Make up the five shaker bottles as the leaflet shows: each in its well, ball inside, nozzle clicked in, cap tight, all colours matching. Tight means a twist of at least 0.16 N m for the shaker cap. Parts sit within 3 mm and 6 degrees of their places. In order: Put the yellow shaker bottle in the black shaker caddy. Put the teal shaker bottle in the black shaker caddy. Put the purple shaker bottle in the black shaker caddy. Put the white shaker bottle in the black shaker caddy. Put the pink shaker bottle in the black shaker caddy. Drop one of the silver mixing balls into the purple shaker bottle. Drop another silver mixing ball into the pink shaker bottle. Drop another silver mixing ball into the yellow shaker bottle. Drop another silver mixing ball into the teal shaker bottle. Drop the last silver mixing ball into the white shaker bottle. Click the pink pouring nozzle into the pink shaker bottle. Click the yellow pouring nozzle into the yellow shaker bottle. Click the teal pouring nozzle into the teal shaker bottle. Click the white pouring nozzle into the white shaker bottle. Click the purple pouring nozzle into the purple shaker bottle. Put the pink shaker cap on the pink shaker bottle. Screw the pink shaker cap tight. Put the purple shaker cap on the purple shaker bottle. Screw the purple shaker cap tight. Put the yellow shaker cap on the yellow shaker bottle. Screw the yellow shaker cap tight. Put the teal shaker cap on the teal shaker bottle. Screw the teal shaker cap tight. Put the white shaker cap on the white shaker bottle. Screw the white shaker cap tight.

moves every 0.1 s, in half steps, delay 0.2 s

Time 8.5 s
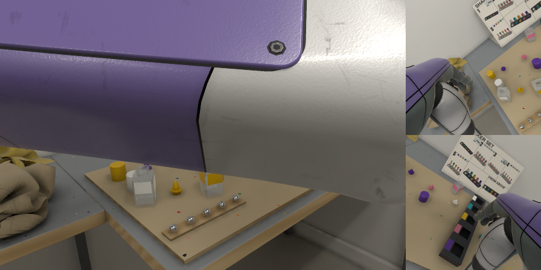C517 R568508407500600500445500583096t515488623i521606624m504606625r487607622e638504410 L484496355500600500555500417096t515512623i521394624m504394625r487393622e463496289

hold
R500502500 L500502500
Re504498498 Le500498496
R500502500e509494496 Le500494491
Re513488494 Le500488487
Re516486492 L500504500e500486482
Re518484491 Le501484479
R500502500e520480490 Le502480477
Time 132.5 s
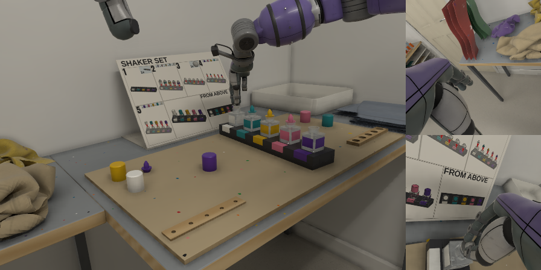C517 R525548499499600499502501600005t515536624i523556625m505556624r490543556e597481457 L473496304500600500599500488096t515512623i521394624m504394625r487393622e517482237

R500522500i500497499m501497499
R501524502
R501522502e497502499
Rt500512496i500500501e497500499
R500518500t500506499m500499500
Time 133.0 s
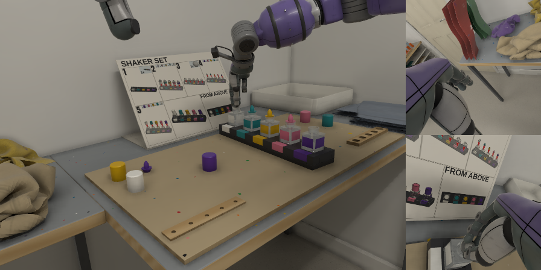C517 R525549499498600499502501600005t515535625i523553624m506555624r490543556e596482457 L473496304500600500599500489096t515512623i521394624m504394625r487393622e517482237

R500514500t500499500i500501500m500501500
R501510502i500502500
R501506502t500499499i500504500m500503500
Rt501499500i501505501m500504501
Rt501497500i501507501m500506501
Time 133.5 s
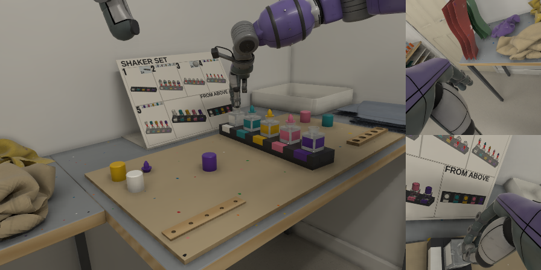C517 R525549499499600499502501600007t514532625i523553623m506556623r490543556e596481457 L473496304500600500599500489096t515512623i521394624m504394625r487393622e517483238

Rt501493499i501514502m500511501r500499504
Rt500495500i501516503m500513502r500499505
R501506502i501517503m500513502r500499505
Ri501516503m501510503r500499505
Rt500501500i500505501m501507502r500499505
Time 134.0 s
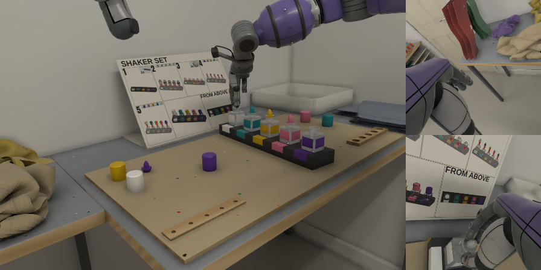C517 R525549499499600499502501600027t515526625i524568625m506567624r490541561e596481457 L473496304500600500599500489096t515512623i521394624m504394625r487393622e517483238

Ri500495500m501503502
Ri500492499m500495499
Rm500494499
hold
Rm500498500
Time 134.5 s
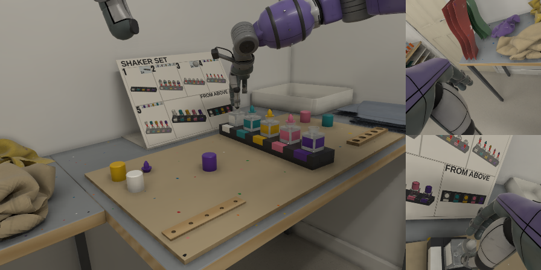C517 R525550499499600499502501600027t515527625i524567625m507569625r490540566e596481457 L473496304500600500599500489096t515512623i521394624m504394625r487393622e517483238

hold
R500498500
R499492498502500499500
R499490498503500496500t500506500i500496501m500495500
hold
R500498500t500506500i500495500m500495500
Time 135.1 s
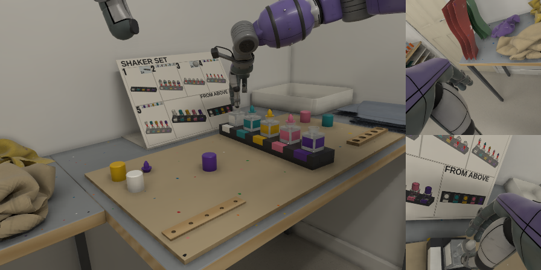C517 R525549499500600500502500600023t515528625i524566625m507566625r490540566e596481457 L473496304500600500599500489096t515512623i521394624m504394625r487393622e517483238

Rt500506500i500493500m500495500
Rt500506500i500493500m500495500
Rt500506500i499493500m500494500
Ri499492499m500499499
Rt500505498i499497499m499498499
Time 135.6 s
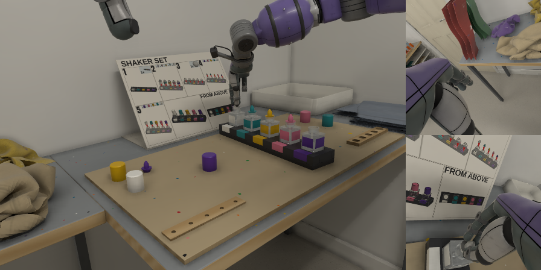C517 R525548499501600500502500600007t515536625i524557626m507559626r490540566e596481457 L473496304500600500599500489096t515512623i521394624m504394625r487393622e517483238

Rt501509496i499496498m499496498r500500499
Rt502513496i499495498m499494498r500500497
Rt501510497i499495498m500496498
Rm500496498r500500497
Rr500500497
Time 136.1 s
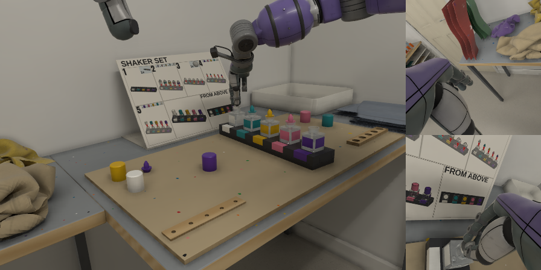C517 R525549499501600500502500600004t515538625i524556626m506558625r490541563e596481457 L473496304500600500599500489096t515512623i521394624m504394625r487393622e517483238

hold
Rr500500497
Rt501510497m500495498
Rr500501497
Ri499494498
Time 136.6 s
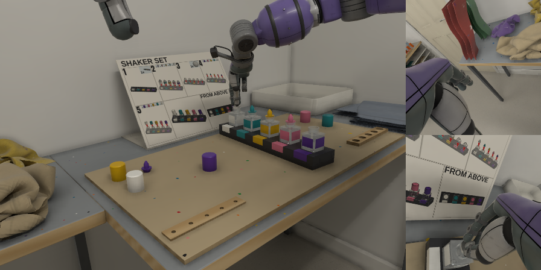C517 R525549499501600500502500600004t515538625i524556626m506558625r490541559e596481457 L473496304500600500599500489096t515512623i521394624m504394625r487393622e517483238

hold
R500502500t501511496r500501499
R500508500
R500514500i498494498r499501499
R500518500500500500500t501511496m500494497
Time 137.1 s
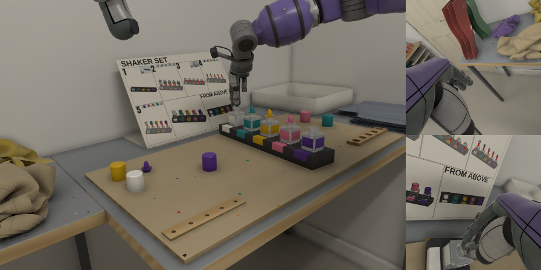C517 R525549499500600500502500600004t515538624i525556626m506558625r490542557e596481457 L473496304500600500599500489096t515512623i521394624m504394625r487393622e517483238

R500520500
R502522499
R503520501m500495499
hold
hold
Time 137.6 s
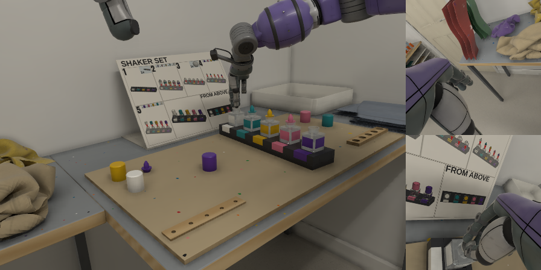C517 R524550499500600500502500600004t514538624i524555626m506558624r489543556e595482457 L473496304500600500599500489096t515512623i521394624m504394625r487393622e517483238

hold
R502516499
hold
hold
hold
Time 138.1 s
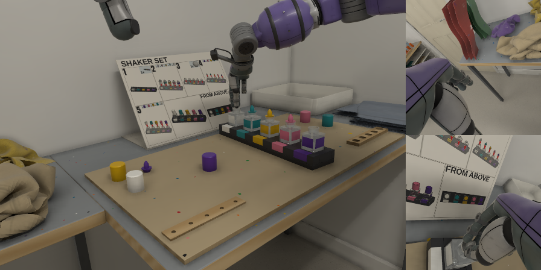C517 R524550499500600501502499600004t514538624i524555626m506558625r489543556e595482457 L473496304500600500599500489096t515512623i521394624m504394625r487393622e517483238

hold
hold
hold
hold
hold
